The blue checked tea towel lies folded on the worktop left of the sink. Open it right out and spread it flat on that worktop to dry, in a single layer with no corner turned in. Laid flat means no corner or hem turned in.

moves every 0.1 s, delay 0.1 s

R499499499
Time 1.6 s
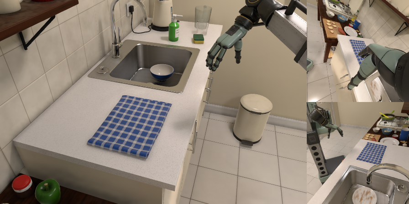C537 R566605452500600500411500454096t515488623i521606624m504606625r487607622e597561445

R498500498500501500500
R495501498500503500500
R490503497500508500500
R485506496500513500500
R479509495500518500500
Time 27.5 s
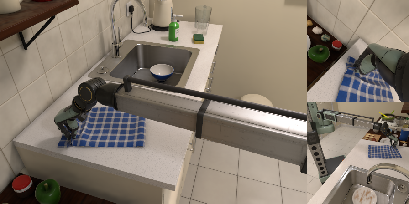C537 R425654409498600500402498517000t513535625i522548625m506551625r487548622e477603397

R532486522500503500500
R531490523500503500500
R528492521500503500500
R523494516
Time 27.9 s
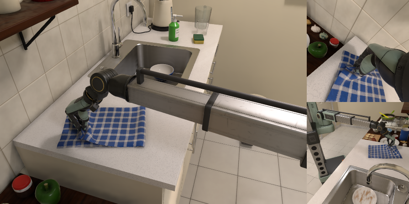C537 R434650415498600500402498519000t513536625i522548625m506551625r487548622e485599401

R516495511500502500500
R509497506
hold
R502499501
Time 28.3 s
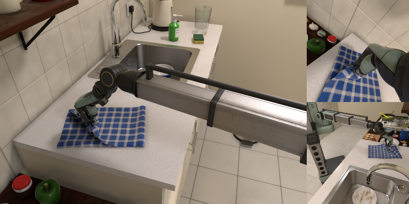C537 R441648420498600500402498522000t513536625i522548625m506551625r487548622e491597405

hold
hold
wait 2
R503499502500501500500
R508499505500502500500
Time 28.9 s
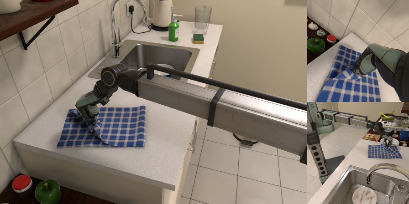C537 R441648420498600500403498522000t513536625i522548625m506551625r487548622e492597405

R517499511500504500500
R526499517500506500500
R535499523500509500500
R541499528500511500500
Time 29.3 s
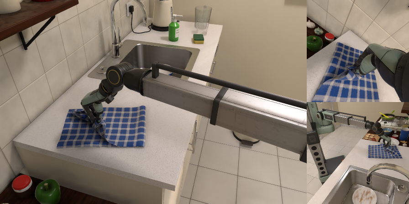C537 R446648424498600500404498526000t513536625i522548625m506551625r487548622e495597407

R545499531500512500500
R547500532501512499500
R548500532501512499500
R548499531501511499500
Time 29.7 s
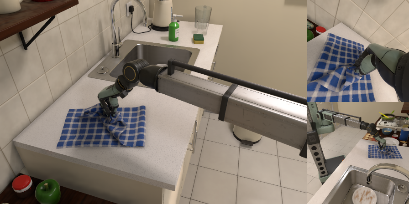C537 R460648434498600500408498538000t513536625i522548625m506551625r487548622e507597411

R549499530500510500500
R549499528500508500500
R551499526500506500500
R551499523
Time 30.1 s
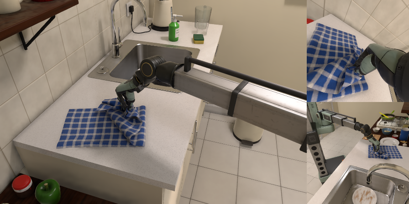C537 R473648442498600501412498547000t513536625i522548625m506551625r487548622e519597416

R552499521
R553499520
R554499516
R555499512
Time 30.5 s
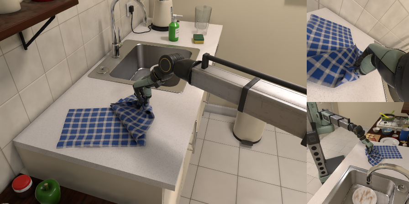C537 R491648450498600501413498549000t513536625i522548625m506551625r487548622e534597421

R555499506500501499500
R556499500
R556499495
R556499492
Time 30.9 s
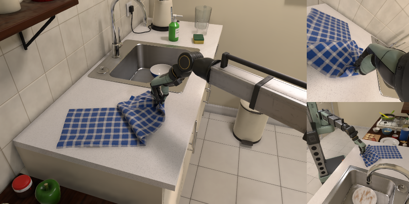C537 R508648453498600501413498550000t513536625i522548625m506551625r487548622e549597423

R554500487
R553501483
R550502477
R547502471
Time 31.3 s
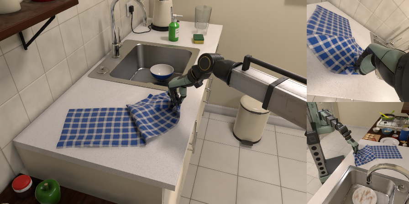C537 R525648449498600501413498550000t513536625i522548625m506551625r487548622e564597419

R544503466
R542504462
R539507459
R536509458
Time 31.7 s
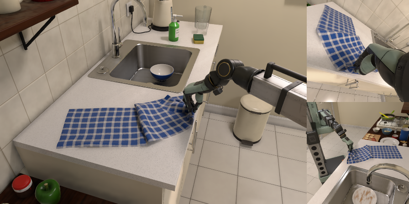C537 R539649439498600501413498550000t513536625i522548625m506551625r487548622e578598409

R531514456
R526518455
R522522454500500500500
R519524453
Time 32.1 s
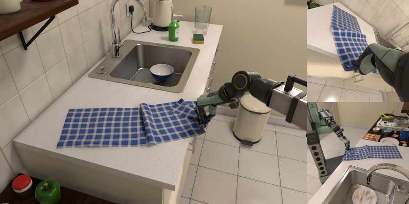C537 R549654426499600501413498550000t513536625i522548625m506551625r487548622e588601396

R516524456
R513522460
R509517469
R507512477
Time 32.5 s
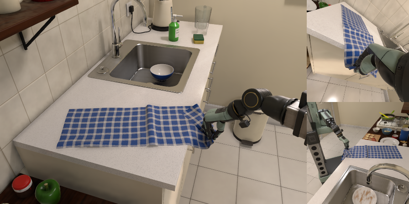C537 R553660414498600501413498550000t513536625i522548625m506551625r487548622e594606383

hold
hold
R500501497
hold
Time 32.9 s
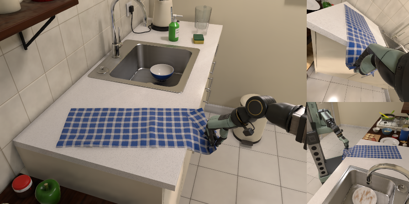C537 R555663409498600501413498550000t513536625i522548625m506551625r487548622e597609378

R499500499
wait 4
R503500498499500498500
R508501497498501496500
R514502496496502493500
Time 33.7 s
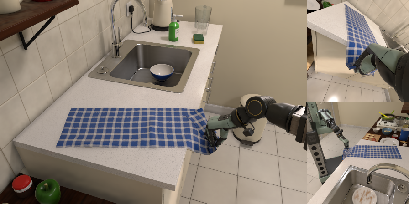C537 R556664408499600500413499550000t513536625i522548625m506551625r487548622e597609378

R519504495495503491500
R523504494493503489500
R524505494493503488500
R522504494494503489500
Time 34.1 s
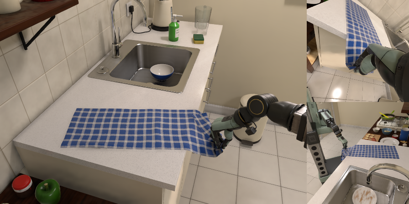C537 R562665407508600495415509552000t513536625i522548625m506551625r487548622e598608378

R517503495495502491500
R511502497
R505501498498501497500
hold
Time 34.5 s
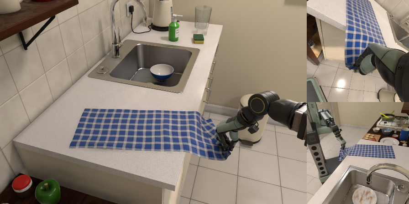C537 R568666405517598490417520553000t513536625i522548625m506551625r487548622e598607379

hold
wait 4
R498501499
R496504499501500501500
R492509498502500502500
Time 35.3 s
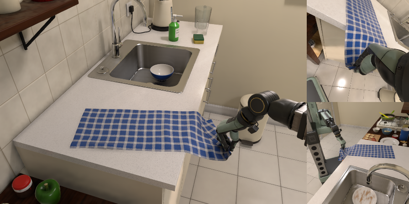C537 R568666405517598489418520553000t513536625i522548625m506551625r487548622e598607379

R488515497503500504500
R484520495503500505500
R481523495504500506500
R479525494504500507500
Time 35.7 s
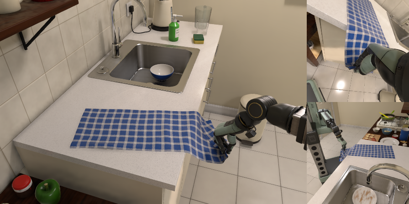C537 R565670405514599491417516554000t513536625i522548625m506551625r487548622e597610378

R478526494505500507500
R478527494505500507500
R478527494505500507500
R480525495504500507500
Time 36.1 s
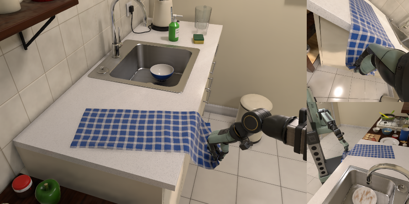C537 R558678403507600496416508554000t513536625i522548625m506551625r487548622e595618375

R482522496504500506500
R486517496503500505500
R490512497
R494507498501500502500
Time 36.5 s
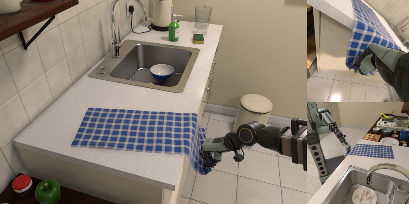C537 R552685402500600500416500554000t513536625i522548625m506551625r487548622e593625373

hold
hold
hold
hold
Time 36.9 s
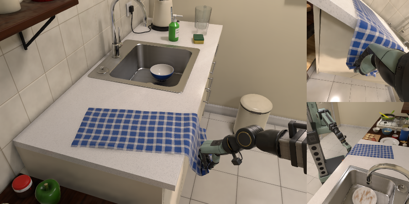C537 R551687402499600501416498554000t513536625i522548625m506551625r487548622e592627373

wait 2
R500495499
R500489499500500499500
R501478499499500498500
R501467500498500497500
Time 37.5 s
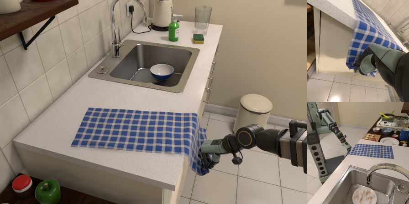C537 R551686402499600501416499554000t513536625i522548625m506551625r487548622e592626372

R502457500497500496500
R502449500497500495500
R499446502497500496500
R494446504498500497500
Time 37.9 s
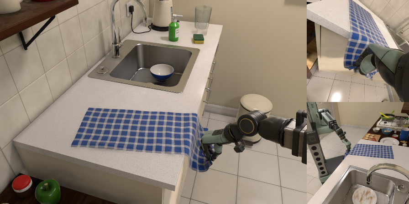C537 R552673402503600498416504554000t513536625i522548625m506551625r487548622e592617373

R486449507500500499500
R479452511501500501500
R471456514502500503500
R465461517503500505500
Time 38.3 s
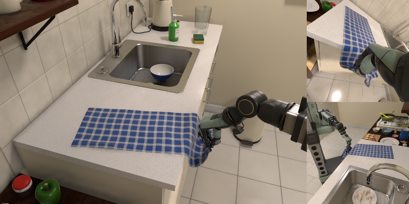C537 R548657404504600498416505554000t513536625i522548625m506551625r487548622e589604375

R460469518503500505500
R456476519
R452485520502500503500
R448493520
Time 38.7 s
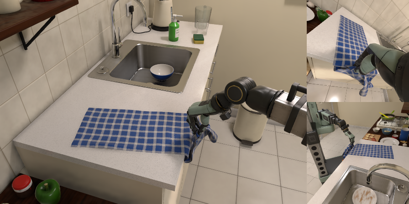C537 R538648409500600500416500554000t513536625i522548625m506551625r487548622e580597379

R446499521
R445501521500500500500
R445502521
R445503521
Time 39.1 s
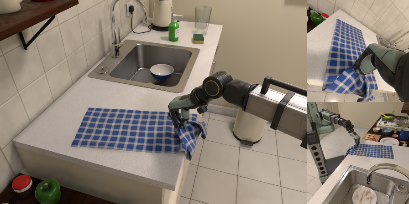C537 R520647416499600501416499554000t513536625i522548625m506551625r487548622e566596386

R446504520
R450505519
R457507516
R467511512
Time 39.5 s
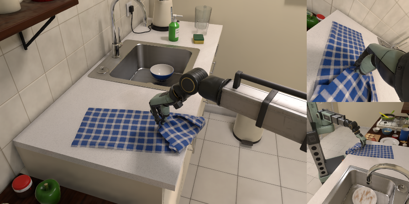C537 R504648423499600500416499554000t513536625i522548625m506551625r487548622e550597394

R478516508
R488519504
R495520501
R498519500
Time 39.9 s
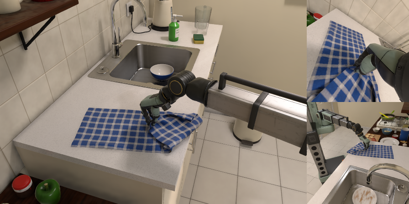C537 R497653425499600500416499554000t513536625i522548625m506551625r487548622e542601397

R499515499
R499512499
hold
hold
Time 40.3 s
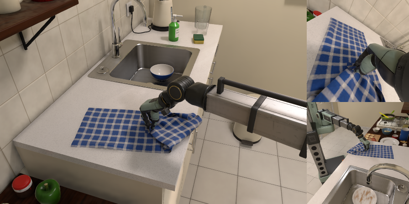C537 R496657425499600501416498554000t513536625i522549625m506551625r487548622e542605398

hold
R497503500
R493503501
R486502503
R479502505
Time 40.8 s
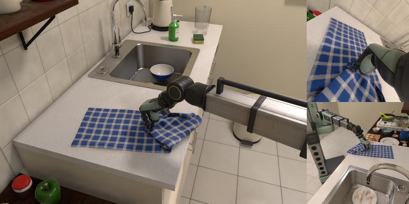C537 R496657426499600501416499554000t513536625i522549625m506551625r487548622e541605398

R474502507
R471502507
R470502507
R471502507
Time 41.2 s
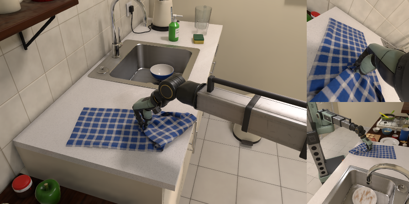C537 R490657427499600501416499554000t513536625i522549625m506551625r487548622e535605400

R476502506
R482502504
R489502502
hold
